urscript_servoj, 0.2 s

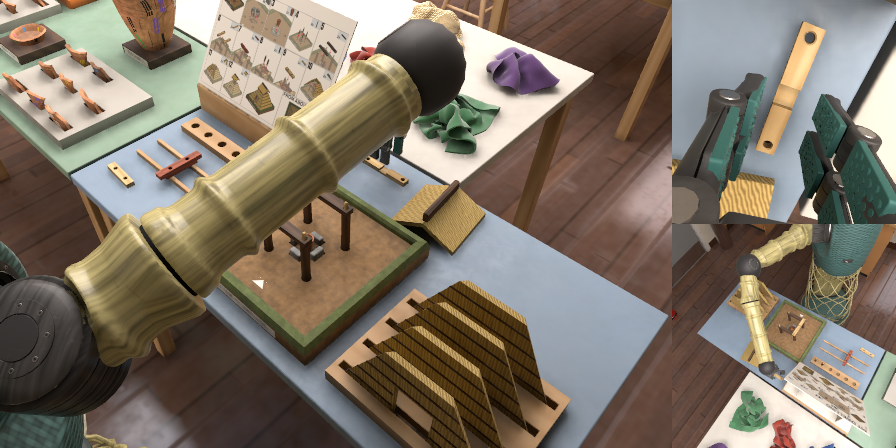R joints 114 39 33 74 -55 -59 -48, 879 -447 39, -1 0 -100, 89 -45 -1, 38. Torso joints 625. Base. Camera -172 -583 877, 68 16 -72, 24 -97 0
servoj([1.9900, 0.6723, 0.5695, 1.2830, -0.9633, -1.0332, -0.8375])
rq_move(169)
set_torso([0.625])
set_base([0.000, 0.000, 0.0000])

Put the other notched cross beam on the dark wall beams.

servoj([1.9688, 0.6664, 0.5636, 1.2756, -0.9687, -1.0030, -0.7753])
set_torso([0.626])
set_base([0.000, 0.000, 0.0003])
